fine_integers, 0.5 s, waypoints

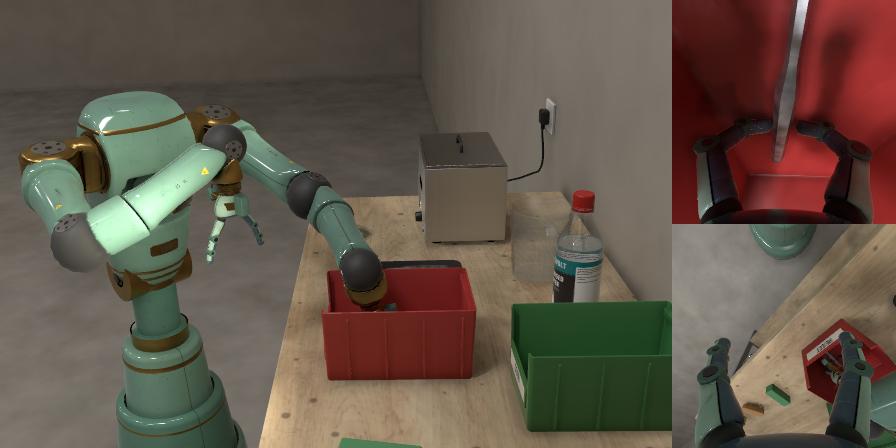R 357 -14 1094, 0 0 -100, 0 100 0, 83, tips 0 -50 96, 0 49 97. L 554 132 902, 17 16 -97, -70 72 0, 17, tips 0 14 84, 0 -14 85. Camera 1273 -592 1562, -70 61 -38, 67 74 -5
35715,-1403,109448,8,-31400,30,8320,0,-4950,9645,0,4898,9687,55447,13167,90216,-10972,27018,1274,1687,0,1425,8447,0,-1352,8484

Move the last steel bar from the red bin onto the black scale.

35733,-1328,109440,9,-31402,47,8320,0,-4950,9645,0,4898,9687,55447,13165,90216,-10977,26927,1356,0,0,1018,8265,0,-430,8170
